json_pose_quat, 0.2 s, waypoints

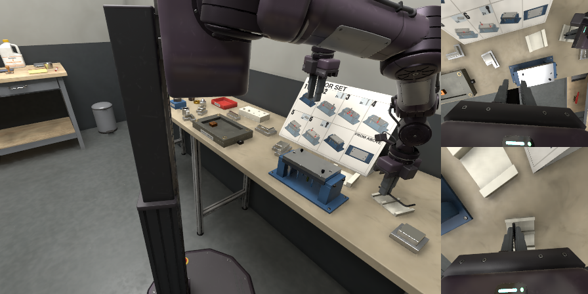R 591 -118 39, 0 1 -100, 99 11 0, 5. L 411 95 284, 0 0 -100, 15 -99 0, 26. Base. Camera -7 -592 510, 13 86 -49, 99 -15 1
{"right": {"position": [0.591, -0.118, 0.039], "rotation": [0.003, -0.668, -0.744, -0.002], "gripper": 0.005}, "left": {"position": [0.411, 0.095, 0.284], "rotation": [0.000, -0.997, -0.075, -0.001], "gripper": 0.026}, "base": [0.000, 0.000, 0.000]}

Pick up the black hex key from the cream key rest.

{"right": {"position": [0.590, -0.118, 0.044], "rotation": [0.009, -0.687, -0.726, -0.005], "gripper": 0.000}, "left": {"position": [0.413, 0.092, 0.284], "rotation": [0.000, -0.998, -0.071, 0.000]}}
